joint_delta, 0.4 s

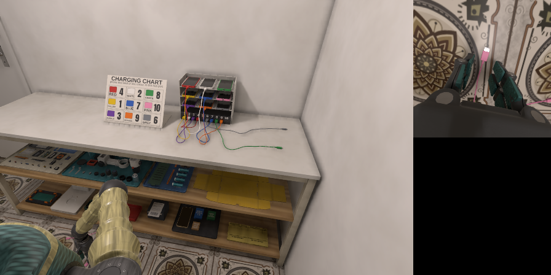R joints 75 -15 33 62 113 36 98, 620 222 56, -9 5 -100, 46 89 0, 42. Torso joints 276. Base. Camera -166 -395 1392, 84 -9 -54, -9 -100 3

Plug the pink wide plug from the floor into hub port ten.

R462498504448500511465486 B500500500
